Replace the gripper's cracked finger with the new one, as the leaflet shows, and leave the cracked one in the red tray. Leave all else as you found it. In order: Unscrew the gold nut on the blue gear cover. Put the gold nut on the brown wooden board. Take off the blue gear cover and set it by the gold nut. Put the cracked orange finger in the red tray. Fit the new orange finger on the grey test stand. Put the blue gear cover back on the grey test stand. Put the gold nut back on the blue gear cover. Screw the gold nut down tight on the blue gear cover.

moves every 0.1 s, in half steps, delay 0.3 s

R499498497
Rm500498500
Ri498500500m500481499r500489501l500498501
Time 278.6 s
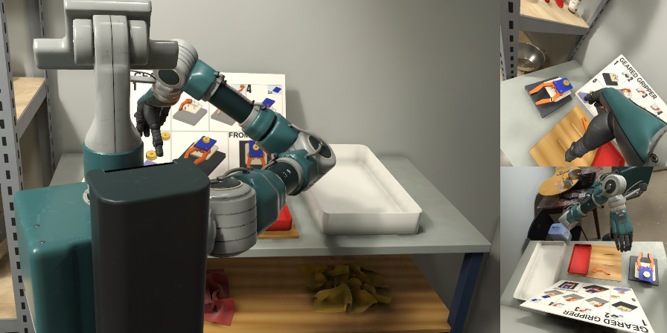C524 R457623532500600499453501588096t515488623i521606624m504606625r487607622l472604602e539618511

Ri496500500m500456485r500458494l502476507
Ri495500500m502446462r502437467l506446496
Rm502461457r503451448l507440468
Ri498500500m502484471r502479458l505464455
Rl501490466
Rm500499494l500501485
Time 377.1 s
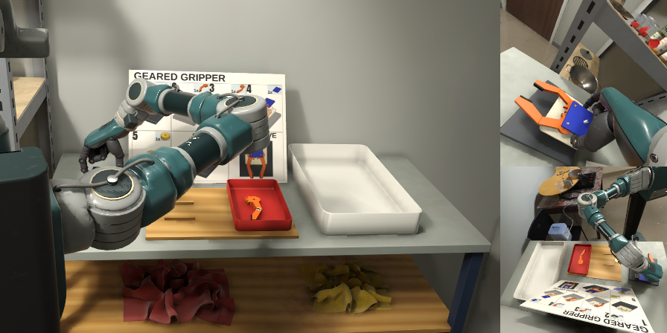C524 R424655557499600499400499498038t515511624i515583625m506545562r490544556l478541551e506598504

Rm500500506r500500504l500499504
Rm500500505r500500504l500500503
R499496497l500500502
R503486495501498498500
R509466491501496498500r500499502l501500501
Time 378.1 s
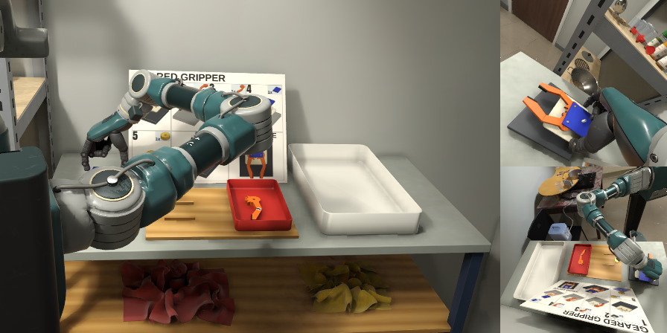C524 R428650555500600500400500493047t515504624i515589625m506543574r490540566l479539559e508598502

R591516455498462499500
R586514457498468499500
R574514462498476499500
R551508472499484497500
R525504486
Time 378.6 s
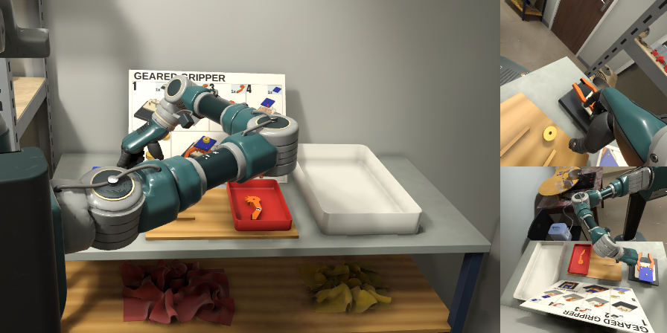C524 R449651546499600500405499468047t515504624i515589625m506543574r490540566l479539560e520604493

hold
hold
hold
R499518497t500502500i500497500
R499536497t500508500i500492500
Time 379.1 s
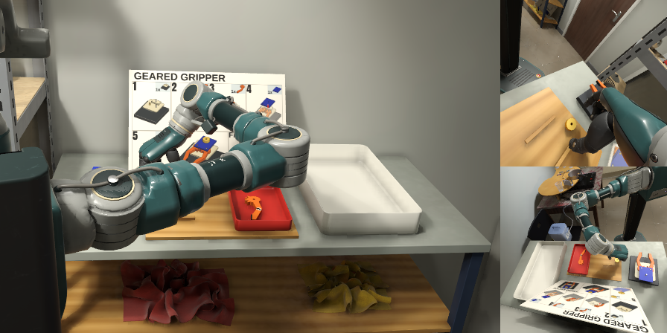C524 R460654541500600500410500456047t515504624i515589625m506543574r490540566l479539560e525606487

R501550498t500511500i500488500
R501548498t500511500i500490500
R499540497t500503500i500495500
R497526496t500502500i500498500e497498501
R499512497t500502500i500499500e498492499
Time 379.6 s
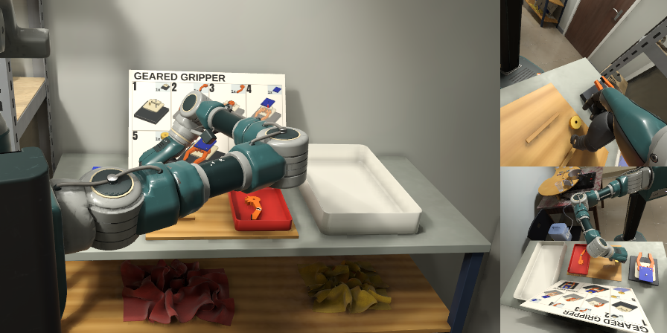C524 R460661541500600499410500456033t515513625i515579625m506543574r490540566l479539560e524607488

R499502497t500501500i500497500e500496500
Rt501506499i501492499m500500499r500500499l500500499
Rt500501500i499500500m500500501r499500500l500499500
Ri500502500
Rt500504500i500502500r500500501
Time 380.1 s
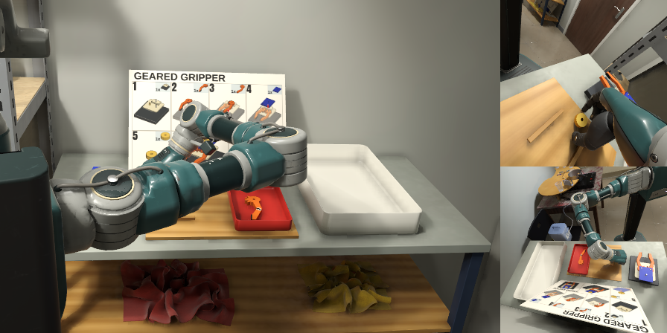C524 R460666541500600500410500456027t515517625i515575625m506543574r490540566l479539560e524607488

Rt500510500
Rt500502500i500497500
Rt500505499i500492499m500500498r500500498l500501498
Rt500503500i500497500m500501500r499500500l500501500
Ri500496500r500500501
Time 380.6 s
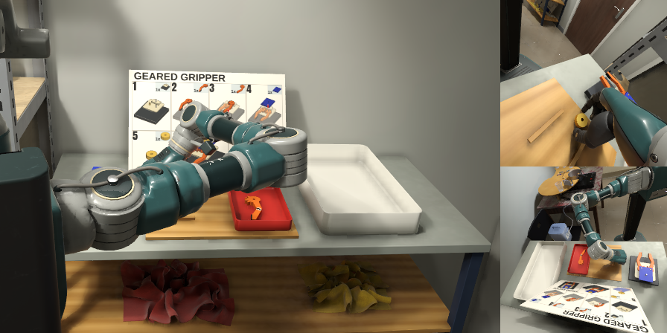C524 R460666541500600500410500456019t515525624i515574625m506543575r490540566l479539560e524607488

Rt500502501m500500501r500500501
R499498497t500503500i500497500
Ri500496500
Rt500505498m500500499r500500499
Rt501510497i501491498m500500497r500500497l501500498
Rt501514496i502487496
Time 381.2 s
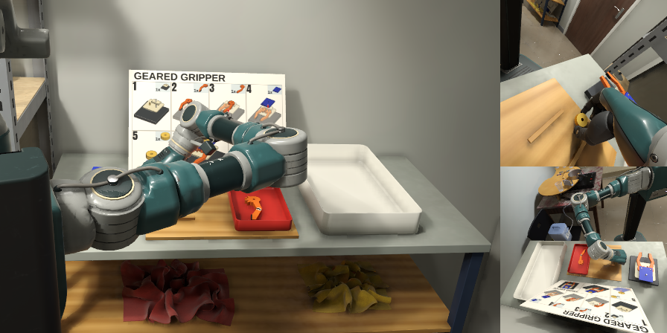C524 R460666541500600499410500456013t515528625i515568625m506543574r490540566l478539560e524607488

R499492497m500500497r500500497l501500497
R499478497t501514496i502487496m500500497r500500497
R496456500500490500500m500500497r500500497l501500498
R490438502500474500500m500500497r500500497l500500498
R475426509500454500500
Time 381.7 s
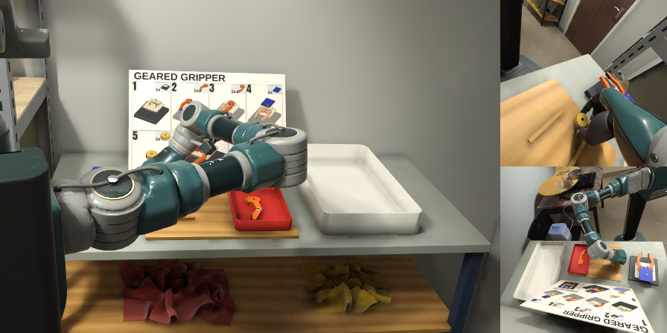C524 R460665541500600499410500456010t515529624i516566625m506544571r490540563l479540557e524607488

R454424519500436500500m500500497r500501497l500500498
R434434531500422500500e396448588
R420452537501414498500m500500497r500501498l500501498
R413466541501412498500
R411478542499412497500
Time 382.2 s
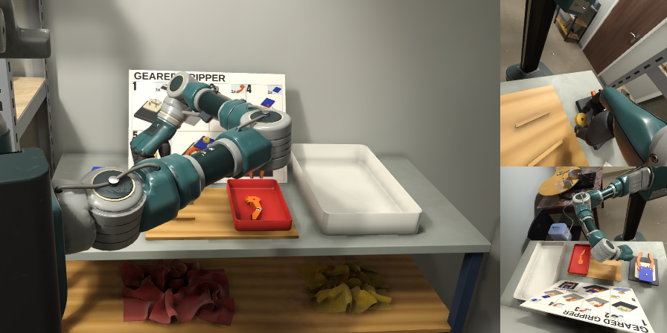C524 R456651543500600500426499433010t515530624i516566625m506544567r490540559l479540554e517602496

R413486541499418497500m500501499r500501499l500501499e340472556
R417494538500430500500e338450535
R431500534503444499500e353448514
R452512522503462499500t502514496r499501499l500501499e393478507
R474522511503478499500
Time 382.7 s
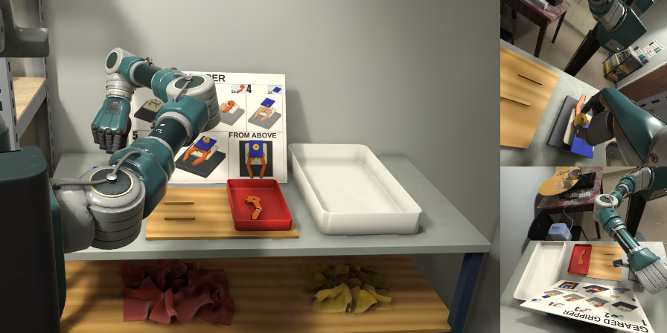C524 R435643554500600499490499400010t515530624i516566625m506544564r490541557l478541552e481593515

R492522503
R498510499
hold
hold
R497500496500498500500
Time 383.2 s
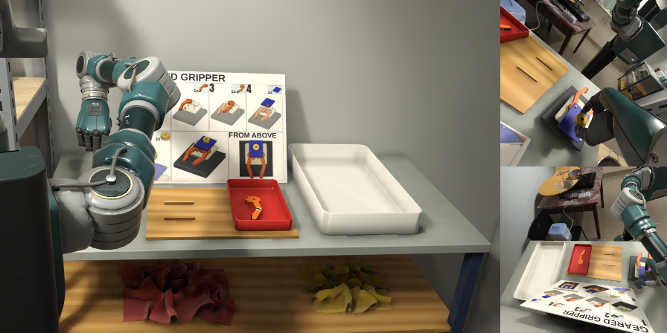C524 R424647559500600500520500402011t515530624i516566625m506545563r490542556l478542551e459588517

hold
hold
R499498497
R499500497
R499502497
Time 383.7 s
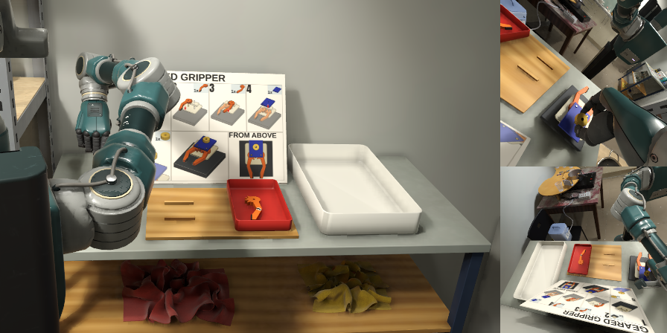C524 R424647559500600500521500402011t515530624i516566625m506545563r490542556l478542551e459588517

R499504497
R499504497t503514497r500501500
R499504497
R499504497
R500504496e502516505
R500506496e500514504
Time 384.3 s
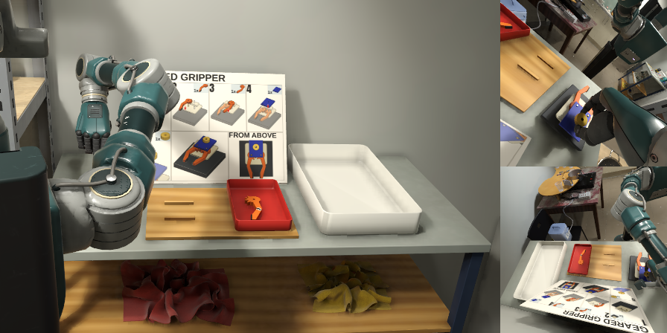C524 R424649560500600500521500402011t516530624i516566625m506545563r490543556l478542551e459589517

R500508496e498512504
R499498497
hold
hold
hold
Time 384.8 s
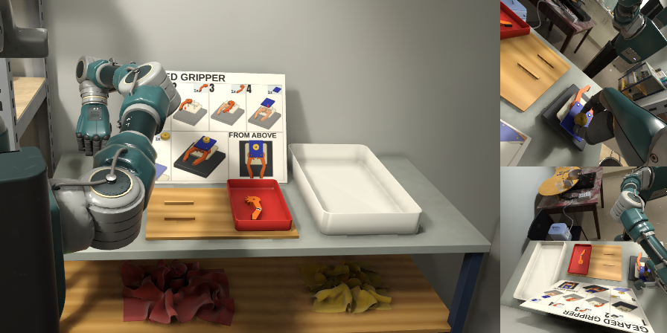C524 R424650560500600500521500402011t517530625i516567625m506545563r490543556l478542551e460590518

hold
Rt500513496i501486496
hold
R499494497
R499486497e489492499
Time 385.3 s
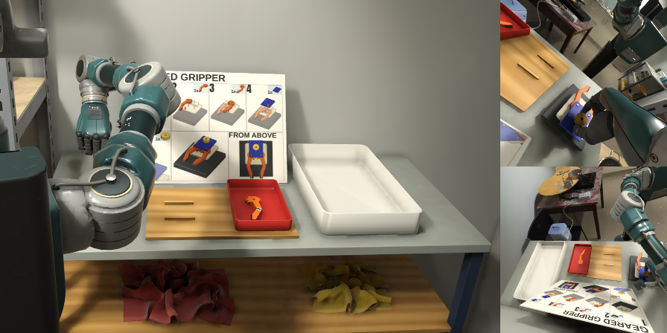C524 R424649560500600500521500402010t517530625i516567625m506545563r490543556l478542551e460590518

R497486496
hold
hold
hold
hold
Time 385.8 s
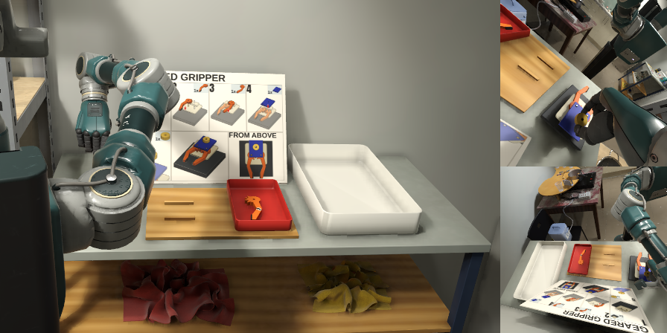C524 R424647560500600500521500402011t516530624i515567625m506545563r490543556l478542551e459589517

R500498496
hold
R500498496
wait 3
R500500496
hold
R498502495
R498504495
R500504496
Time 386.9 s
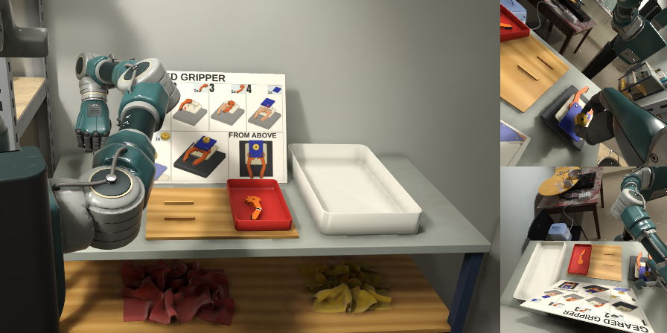C524 R424648559500600500521500402011t516530624i515567625m506545563r490543556l478542551e459588517

R500504496e500514504
R499504497
R499506497
R499506497
R500506496
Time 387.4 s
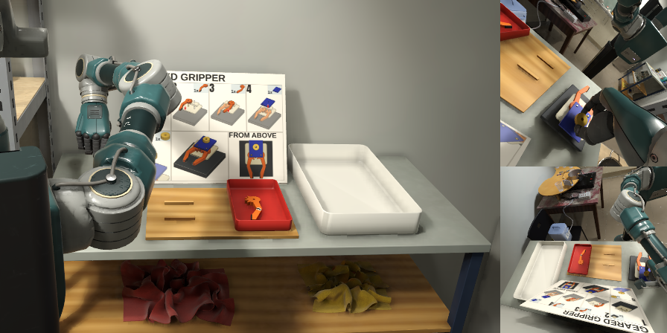C524 R424649559500600500521500402011t516530624i515567625m506545563r490543556l478542551e460589517

R500506496t500513496
R500506496
R499506497
R499504497
hold
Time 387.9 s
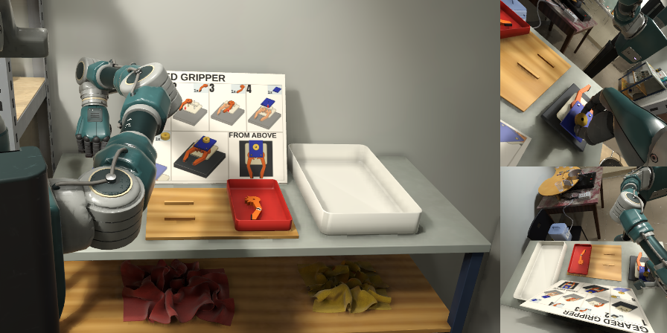C524 R424651559500600500521500402011t515530624i515567625m506545563r490543556l478542551e460591518

R499498497
hold
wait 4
R500500496500520500500t500515496i502485496
R500500496500544500500t500516495i502484495
R500500496500578500500
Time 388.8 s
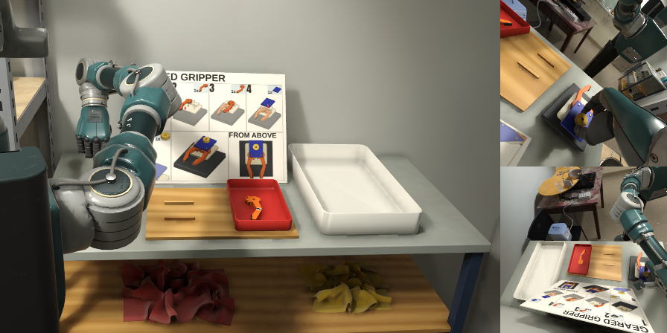C524 R424651559500600500521500402011t515530624i515567625m506545563r490543556l478542551e460591518

R500500496502602501500t502516495i503484496
R500500496501618503500e612520484
R500500496501620503500e627530472
R500500496499622502500
R500500496502622501500
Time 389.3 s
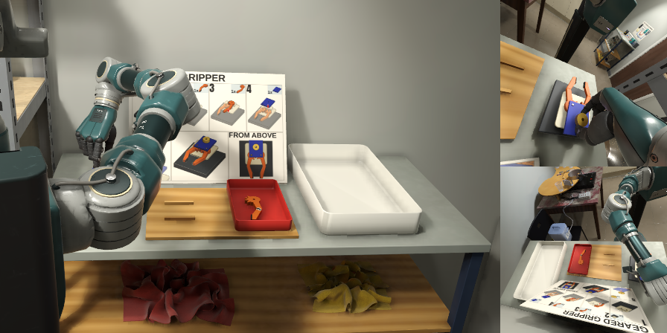C524 R424651559501600500464500407011t514530624i516566625m506545563r490543556l478542551e470592517

R500500496502622501500t504517495e609494442
R500500496502618501500
R499500497501608503500
R499500497503596504500e547484461
R499500497504588502500
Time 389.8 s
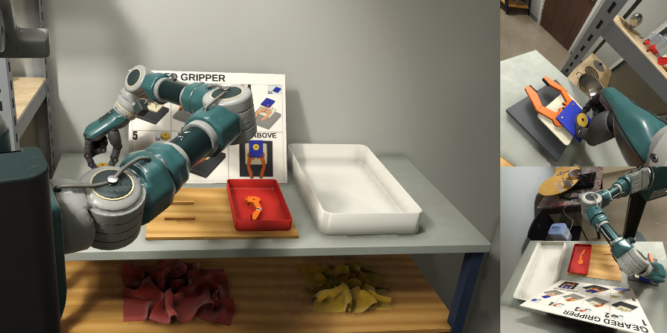C524 R424651559501600499401501484011t513530624i516566625m506545563r490543556l478542551e499595508

R498500495502582501500e520484479
R497500496500580500500t504517495e512502490
R499500497500580500500e501514503
R499500497500584500500e494520511
R499500497500590500500e479522523
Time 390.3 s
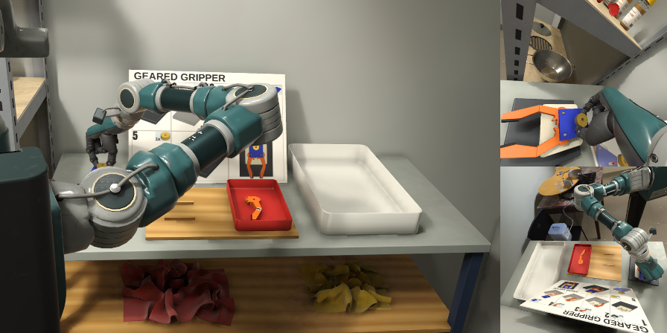C524 R424651558499600500419499559011t513530624i516566625m506545563r490543556l478542551e511591498

R499500497500600500500
R497500496500612500500
R497498496501594498500t504517495
R497498496501554498500
hold
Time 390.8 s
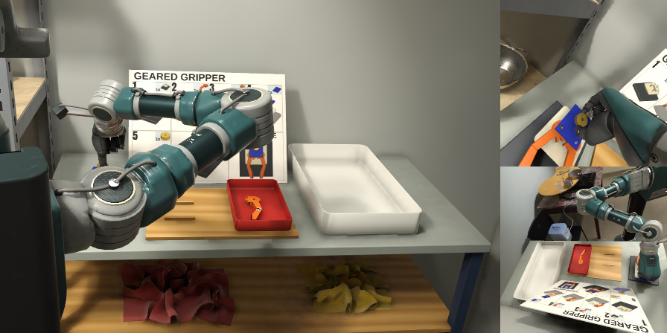C524 R424651558499600500473500596011t514530624i516566625m506545563r490543556l478542551e508594502

hold
hold
R499500497499490497500t504513497i501488497
R499500497501474498500t501504499i500496499
R499500497500442500500t500499500i500501500
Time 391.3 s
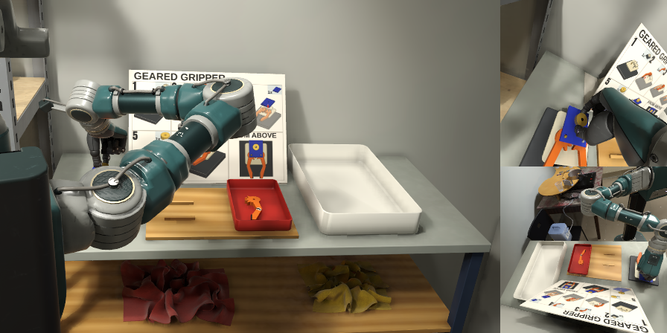C524 R424651558499600501516500599011t515530624i516566625m506545563r490543556l478542551e499591507

R499500497498412499500t499499500e559524465
R501498498498400499500t499498500i501501500
R503498499500404500500t499498500i500502500
R501498498502408501500
R501498498502412501500i500501500
